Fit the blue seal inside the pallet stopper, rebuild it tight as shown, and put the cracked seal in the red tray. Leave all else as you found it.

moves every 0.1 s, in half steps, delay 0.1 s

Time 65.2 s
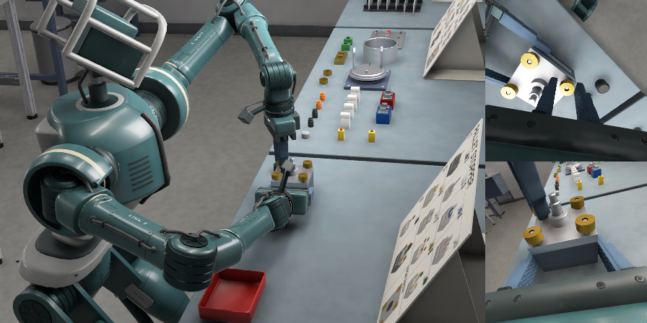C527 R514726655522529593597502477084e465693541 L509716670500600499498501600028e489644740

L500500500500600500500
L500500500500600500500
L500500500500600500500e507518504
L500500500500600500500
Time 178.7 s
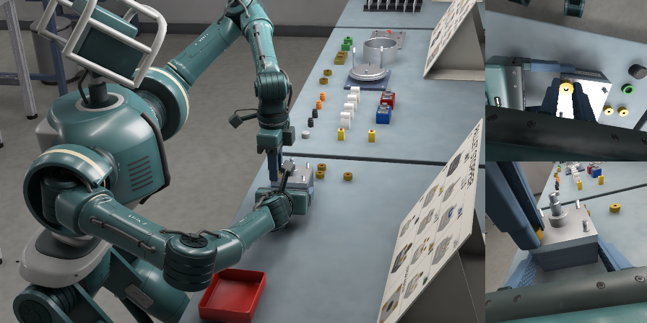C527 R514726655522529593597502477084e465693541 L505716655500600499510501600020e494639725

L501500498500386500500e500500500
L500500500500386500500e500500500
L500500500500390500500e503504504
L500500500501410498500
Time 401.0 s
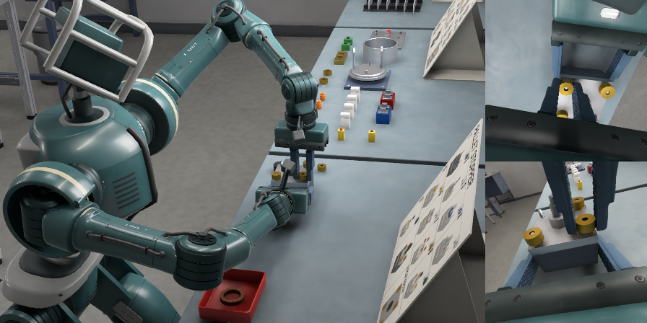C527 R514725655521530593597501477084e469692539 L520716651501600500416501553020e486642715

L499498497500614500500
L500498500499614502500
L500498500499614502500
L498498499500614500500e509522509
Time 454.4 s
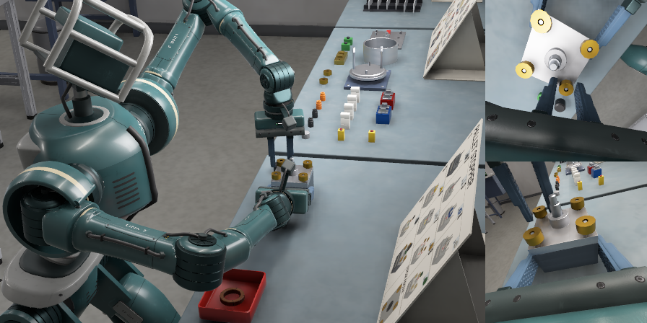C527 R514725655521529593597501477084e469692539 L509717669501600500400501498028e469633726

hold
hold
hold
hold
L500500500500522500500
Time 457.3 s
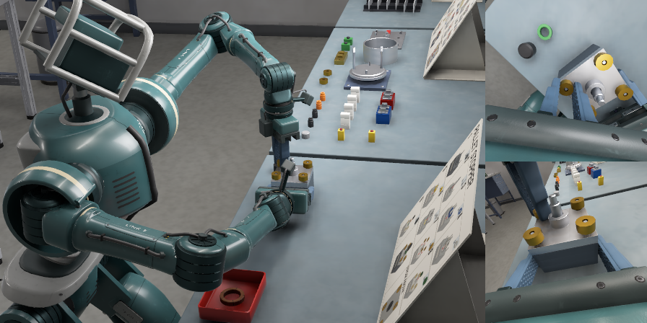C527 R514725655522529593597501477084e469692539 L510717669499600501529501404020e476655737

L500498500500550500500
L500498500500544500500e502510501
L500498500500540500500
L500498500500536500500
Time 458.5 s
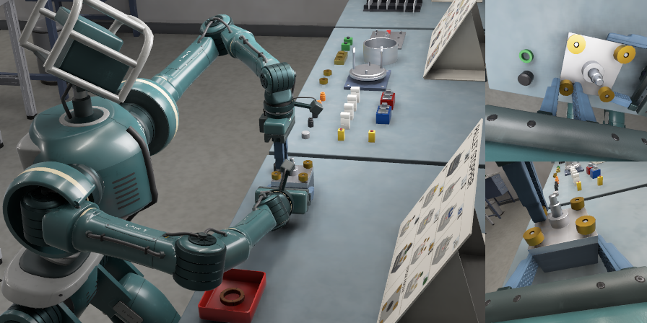C527 R514725655522529593597501476084e469692539 L510717669500600501472501404024e477657737

hold
hold
hold
hold
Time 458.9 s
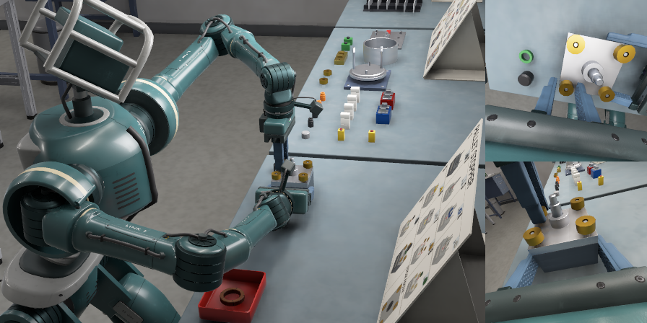C527 R514725655522529593597501477084e469692539 L510717669500600501471501404030e477657737

L500492500500494500500
L500486500500482500500
L502480505500458500500
L505478512500432500500
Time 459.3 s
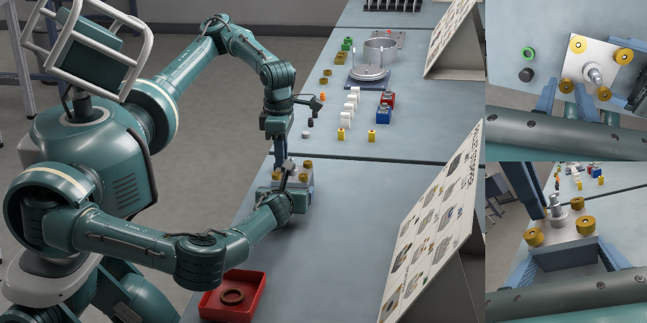C527 R514725655521529593597501477084e469692539 L510714669500600501487501401030e476656737

L507484517500414500500e491500509
L509492522500406500505
L511496523500402500500
L511496523500400500500
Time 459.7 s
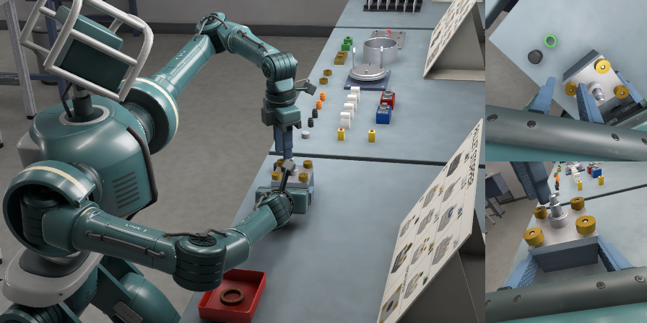C527 R514725655521529593597501477084e469692539 L513712674499600500554501416035e473656739

L511498523502402501500e489506508
L511500523502402501500
L512502524500400500500
L511506523500400500500
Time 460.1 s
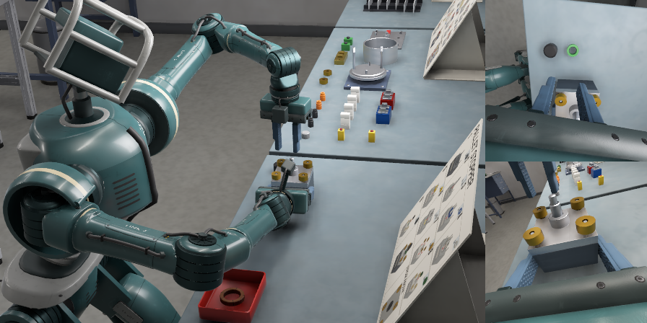C527 R514725655521530593597501477084e469692539 L515711680499600500597501476035e471657741

L512512522500400500500
L512514520500402500500e496508507
L512514522500400500500
L510518521502400501500
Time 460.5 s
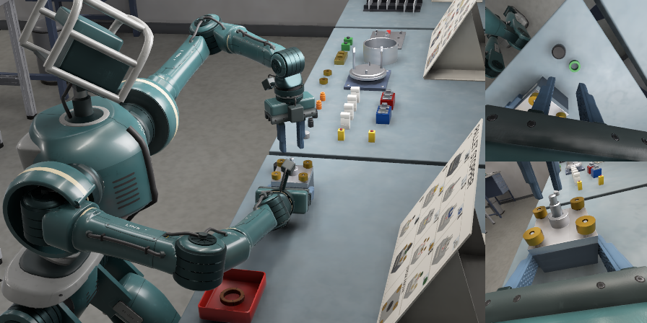C527 R514725655521530593597501477084e469692539 L517714686499600499586501550035e469658743

L510528516502402501500
L507538513500410500500e500516504
L503544508501428498500
L499548502500450500500
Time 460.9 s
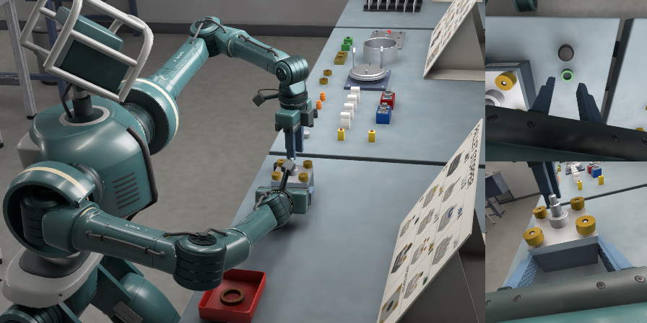C527 R514725655521529593597501477084e469692539 L518722688500600499537501593035e469661744

L501540498500472500500
L500530500500488500500
L500520500
L500514500
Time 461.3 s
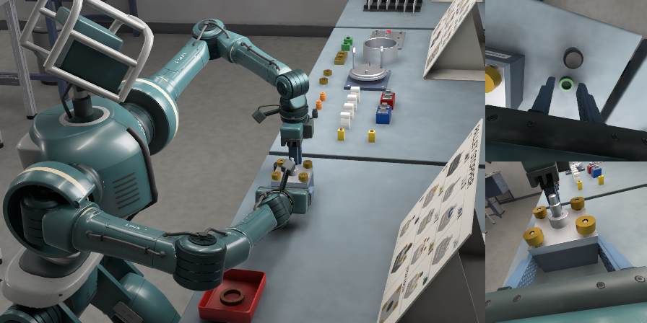C527 R514725655521530593597501477084e469692539 L518730688500600499524501597035e470662743

L500506500
hold
L500500500
hold
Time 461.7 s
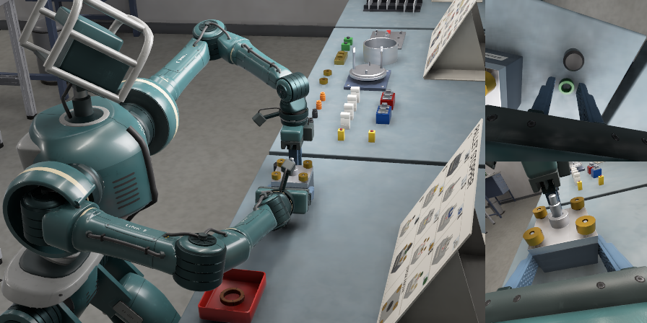C527 R514725655521529593597501477084e469692539 L518730688500600499524501597035e470662743

L500500500500500500465
hold
hold
hold
hold
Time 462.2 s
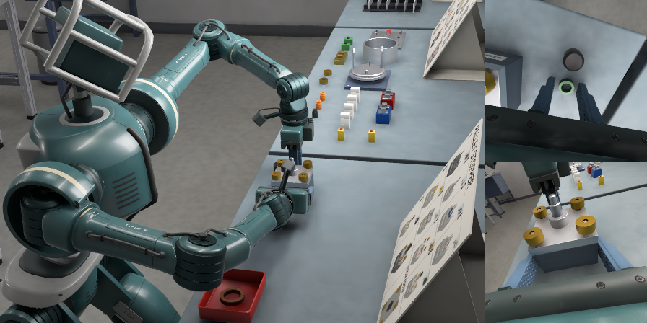C527 R514725655521529593597501477084e469692539 L518730688500600499524501597031e470662743

hold
hold
hold
hold
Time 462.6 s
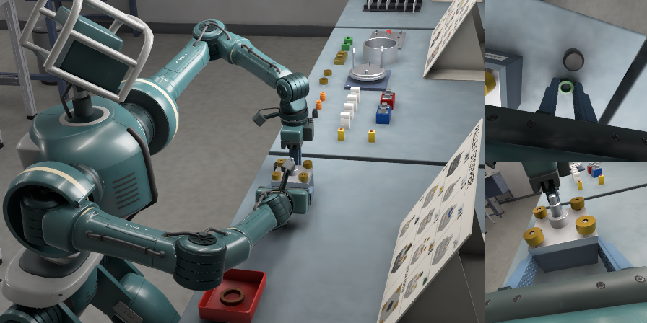C527 R514725655521530593597501477084e469692539 L518730688500600499524501597023e470662743

hold
L499486497
L499470497
L500454500
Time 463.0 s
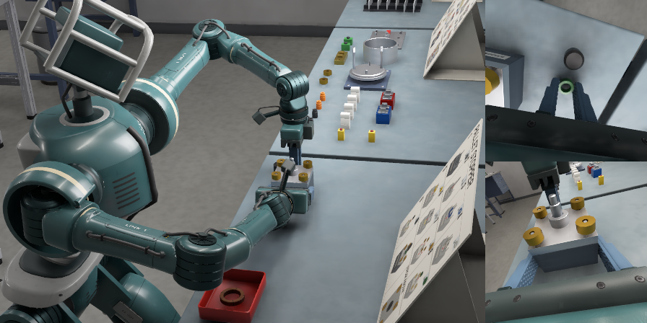C527 R514725655521530593597501477084e469692539 L518727688500600499524501597023e470661743

L500444500
L496438485
L492438467
L493440456
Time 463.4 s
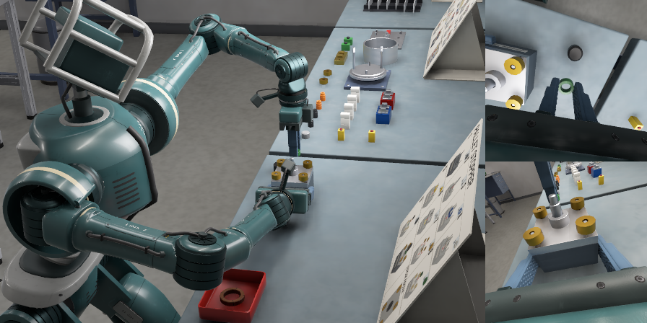C527 R514725655521530593597501477084e469692539 L517714685500600499524501597023e470655741

L494444450e515460470
L495456448
L493472447
L492486445
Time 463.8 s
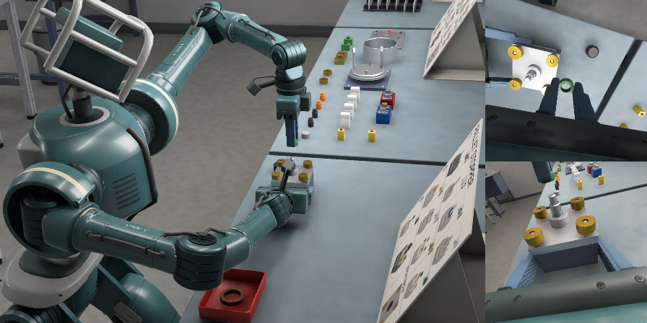C527 R514725655521530593597501477084e469692539 L516704673500600499524501597023e473646734

L491496446
L493502452
L497508458
L499514475
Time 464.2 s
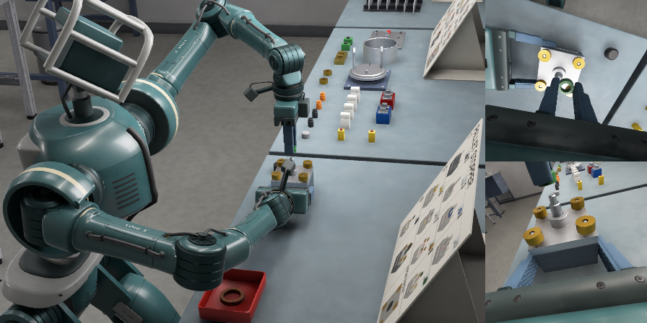C527 R514725655521530593597501477084e469692539 L514705662500600499524501597023e477641726

L500518491
L501516498
L503512499
L500506500
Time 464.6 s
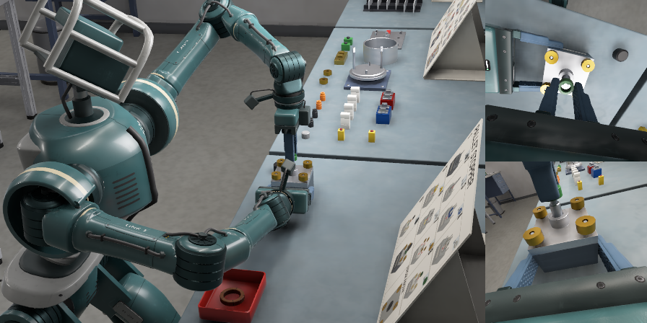C527 R514725655521529593597501477084e469692539 L514708661500600499524501597023e479641725

hold
hold
hold
L500502500
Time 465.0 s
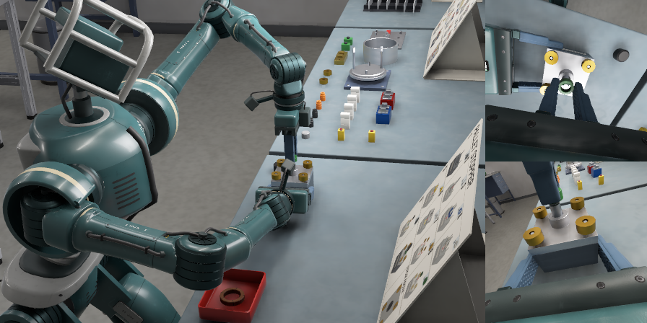C527 R514725655521530593597501477084e469692539 L514708661500600499524501597023e479641725

L500504500
L500508500
L500508500
L500508500
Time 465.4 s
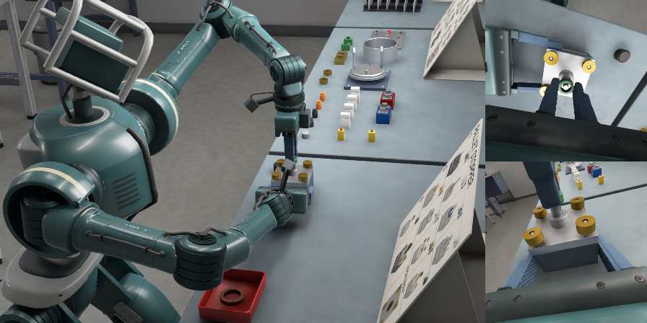C527 R514725655521530593597501477084e469692539 L514709661500600499524501597023e479642725

L500510500
L500512500
L500510500
L500508500
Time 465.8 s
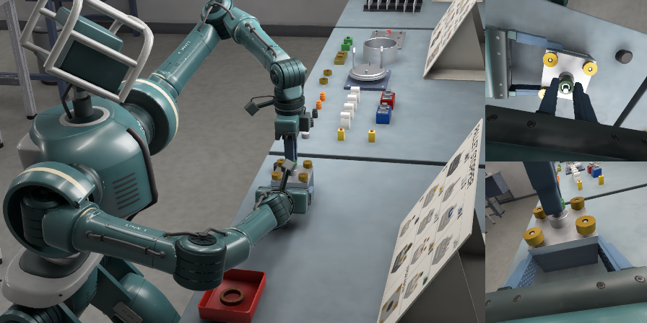C527 R514725655521530593597501477084e469692539 L514712661500600499524501597023e479642725

L500508500
L500508500
L500506500
hold
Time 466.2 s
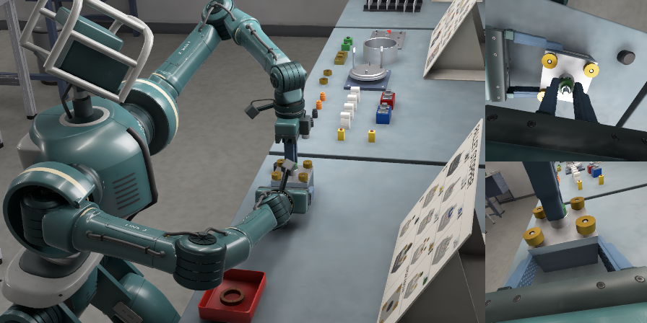C527 R514725655521530593597501477084e469692539 L514713661500600499524501597023e480642725

hold
L500502500500500500515
hold
hold
hold
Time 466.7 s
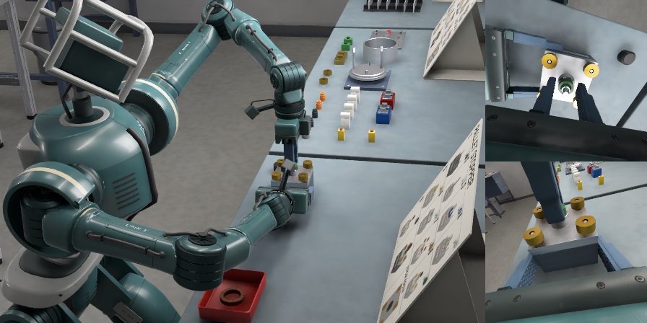C527 R514725655521530593597501477084e469692539 L514713661500600499524501597038e480643725

hold
hold
hold
hold
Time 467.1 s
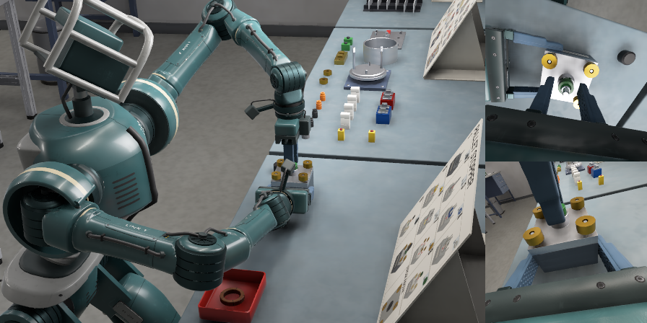C527 R514725655521530593597501477084e469692539 L514713661500600499524501597038e480643725

L500490500
L500480500
L500470500e496498504
L499464506
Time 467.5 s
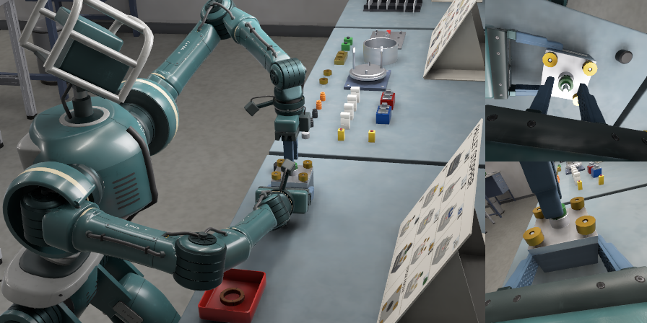C527 R514725655521530593597501477084e469692539 L514709661500600499524501597038e479642725

L495474529
L489488553
L486500567
L484508571
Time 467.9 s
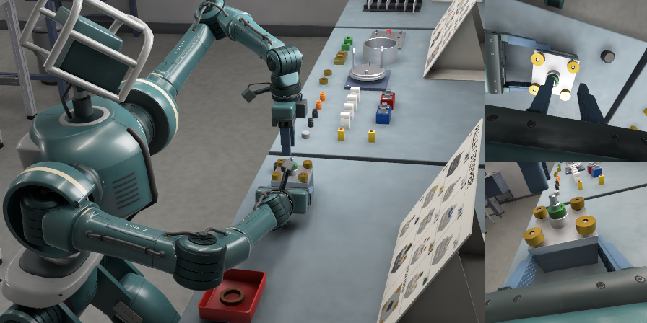C527 R514725655521530593597501477084e469692539 L512706671500600499524501597038e473646734

L483520565
L484532563
L485536562
L487538556
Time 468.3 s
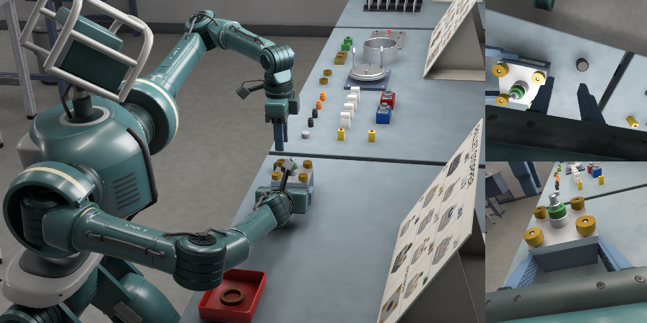C527 R514725655521530593597501477084e469692539 L509712686500600499524501597038e465659746

L491548536
L496556516
L498552504
L500544500
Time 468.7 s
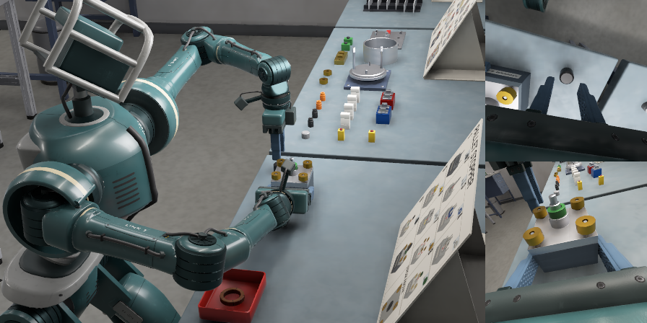C527 R514725655521530593597501477084e469692539 L508723691500600499524501597038e463668749

L500536500
L498528499
L498520499
L500514500
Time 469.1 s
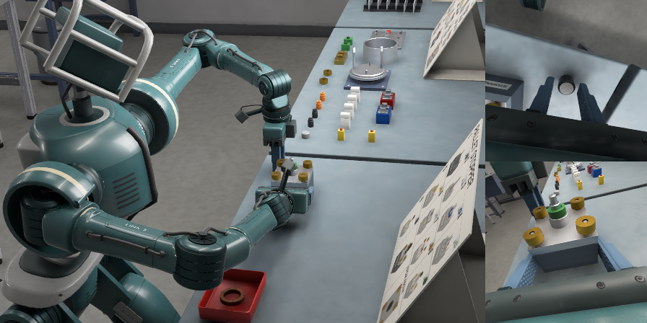C527 R514725655521530593597501477084e469692539 L508730690500600499524501597038e463670749

hold
hold
hold
L500500500
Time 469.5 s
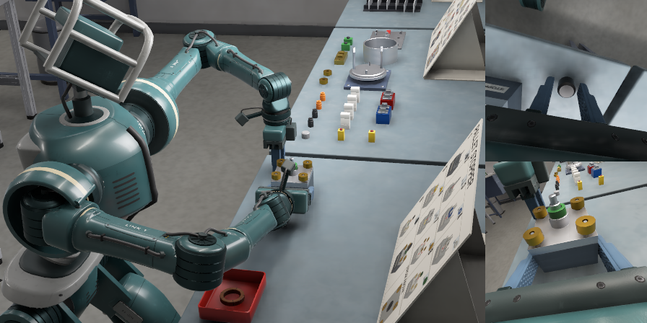C527 R514725655521530593597501477084e469692539 L508730691500600499524501597038e463670749

L497500501500500500462
hold
L500500500
hold
hold
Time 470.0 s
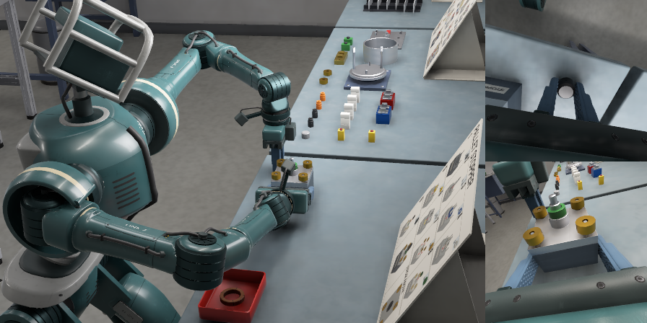C527 R514725655521530593597501477084e469692539 L507731691500600499524501597025e463670749

hold
L500488500
L497474501
L497458501e496502503
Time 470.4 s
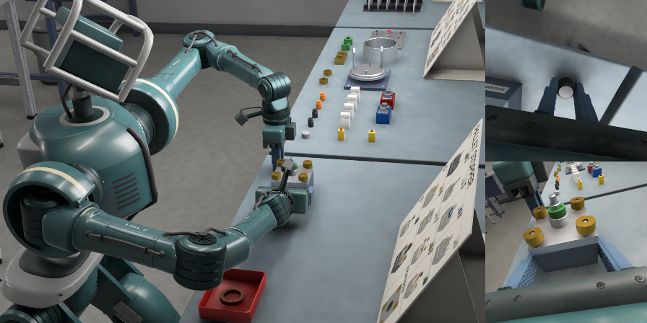C527 R514725655521530593597501477084e469692539 L507729691500600499524501597025e462670750

L499446497
L504442484
L507442468
L510446458
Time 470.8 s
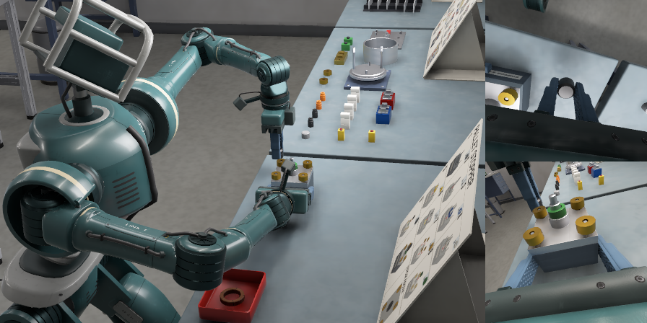C527 R514725655521530593597501477084e469692539 L508717688500600499524501597025e464663747

L513450453
L515452449
L513458448
L513476448
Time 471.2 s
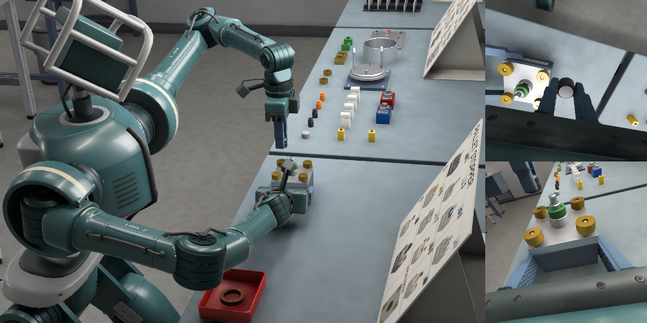C527 R514725655521530593597501477084e469691539 L510706678500600499524501597025e470648738

L513492448
L513500448
L512502450e529482461
L509504460
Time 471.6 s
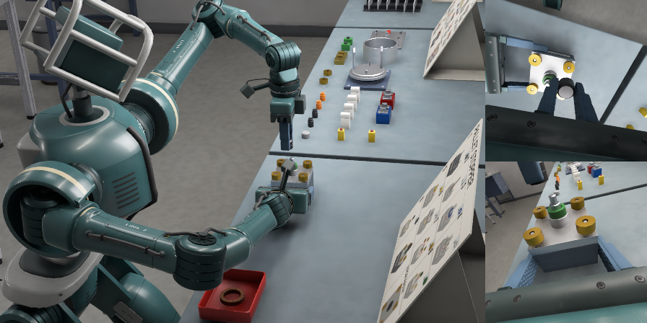C527 R514725655521530593597501477084e469691539 L513704666500600500524501597025e476642728

L507508472
L505508487
L502506496
hold
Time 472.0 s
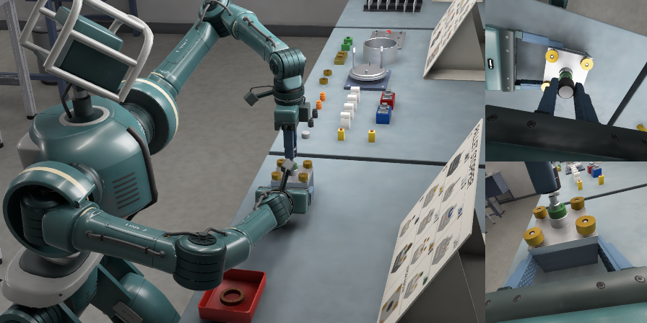C527 R514725655521530593597501477084e469692539 L514705661500600499524501597025e478641725

hold
hold
L500502500
hold
L500504500
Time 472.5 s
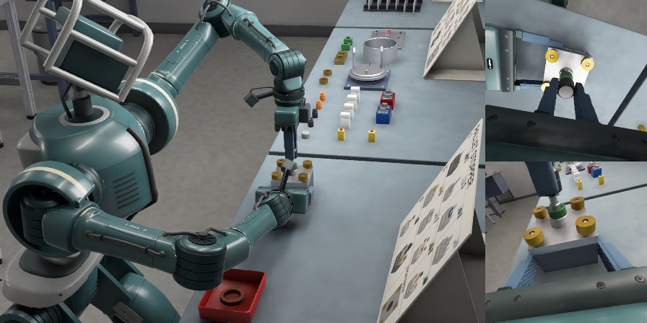C527 R514725655521530593597501477084e469692539 L514706661500600499524501597025e478641725

L498506499
L498508499
L500506500
L500506500
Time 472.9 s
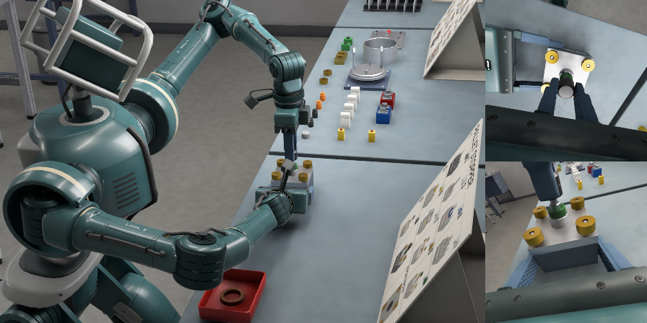C527 R514725655521530593597501477084e469691539 L514707661500600499524501597025e479641725

L500508500
hold
L500506500
L499506502
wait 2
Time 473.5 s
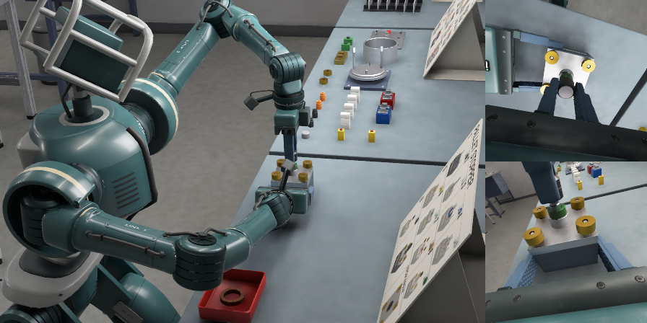C527 R514725655521530593597501477084e469692539 L514708661500600499524501597025e479641725

L500506500
L500508500
L500510500
L500512500
L500514500
L500514500
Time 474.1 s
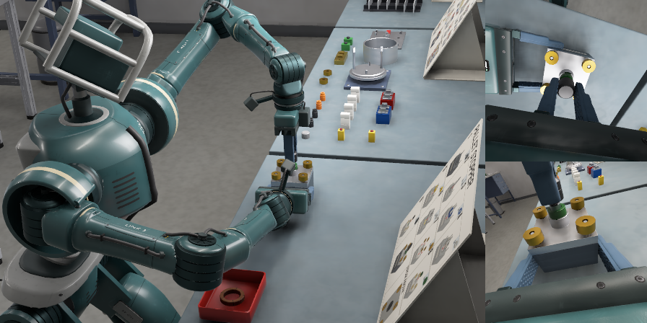C527 R514725655522529593597501477084e469692539 L514708661500600499524501597025e479641725

L500514500
L500514500
L500514500
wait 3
L502512501
L502508501
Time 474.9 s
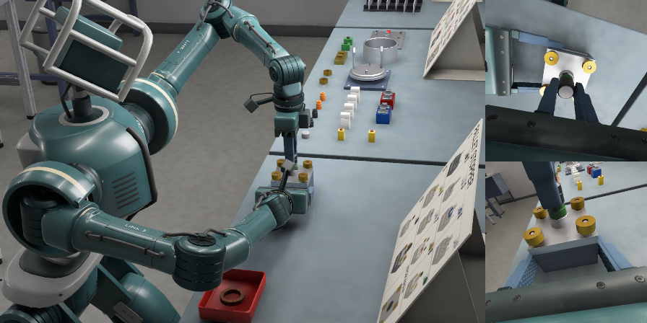C527 R514725655522529593597501477084e469692539 L514709661500600499524501597025e479642725

L500504500
L500502500
L500498500
L500496500
L500494500
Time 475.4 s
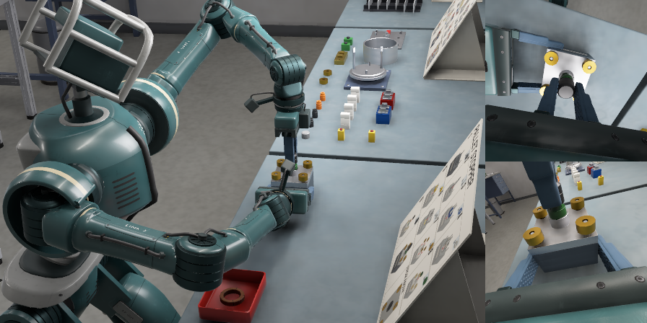C527 R514725655522529593597501477084e469692539 L514709661500600499524501597025e479642725

hold
hold
L500498500
L500500500
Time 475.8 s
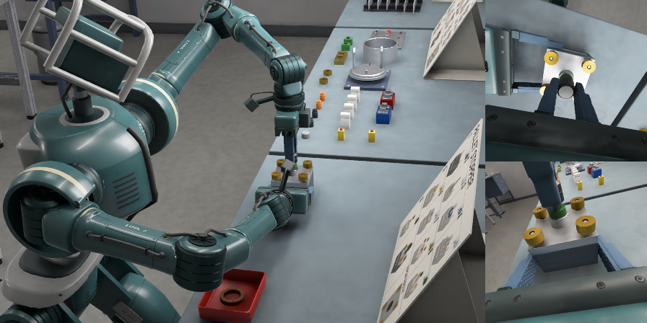C527 R514725655521529593597501477084e469692539 L514709661500600499524501597025e479641725

L500504500
L500506500
L500506500
L500510500
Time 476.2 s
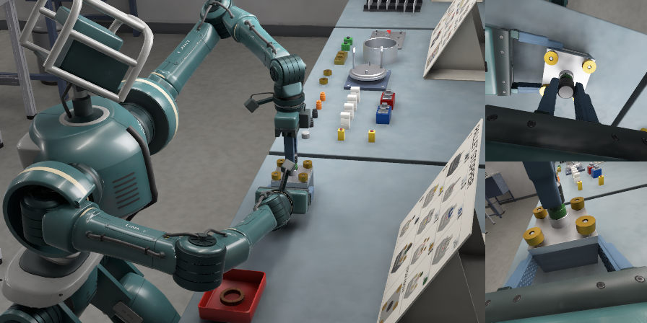C527 R514725655521529593597501477084e469692539 L514709661500600499524501597025e479641725

L499512502
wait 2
L499508502
L499504502500500500525
L499502502
L500500500
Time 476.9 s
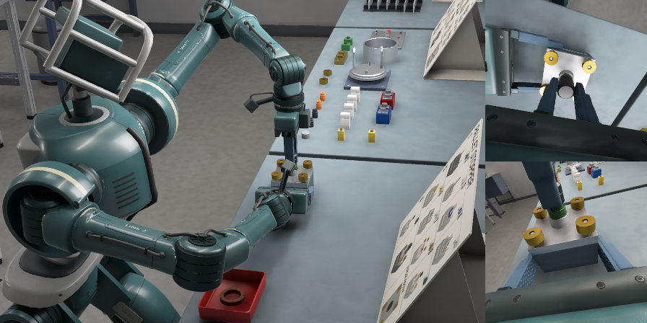C527 R514725655522529593597501477084e469692539 L514709661500600499524501597035e479642725

hold
hold
hold
L500498500500500500520
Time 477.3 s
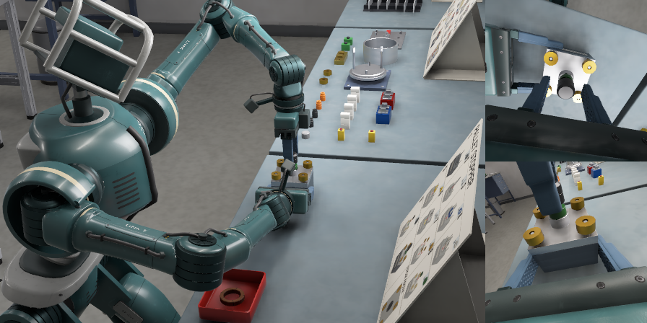C527 R514725655521529593597501477084e469692539 L514709661500600499524501597050e479642725

L500490500
L500478500
L500464500
L498452504
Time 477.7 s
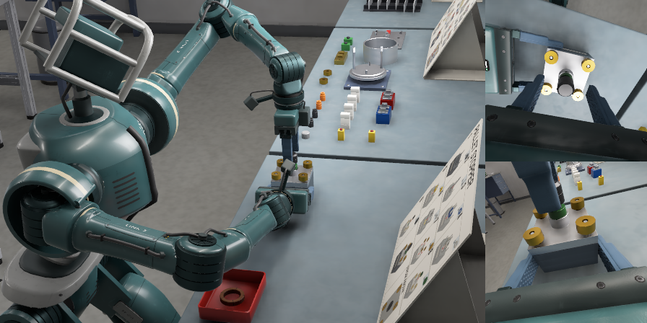C527 R514725655521529593597501477084e469692539 L514706661500600499524501597070e478640725

L496450521
L494454542
L493458557
L493460563
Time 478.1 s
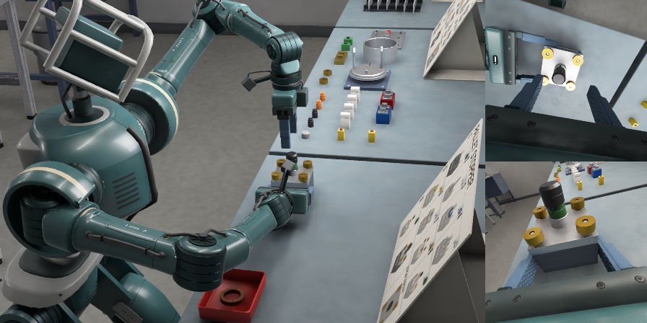C527 R514725655521529593597501477084e469692539 L513695667500600499524501597070e472641731

L491458567e470528541
L492460565
L494468553502500501500
L494476535
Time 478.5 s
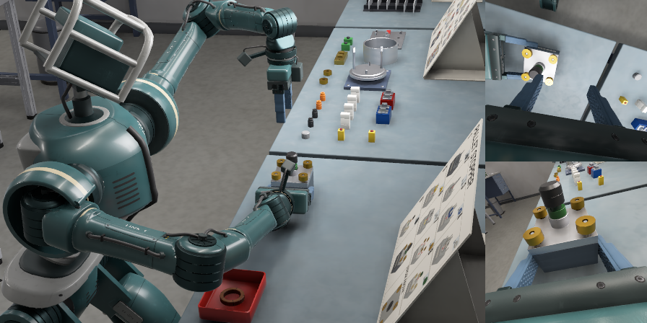C527 R514725655521529593597501477084e469692539 L512686682501600498524502597070e466646739

L497488519
L499496506
hold
hold
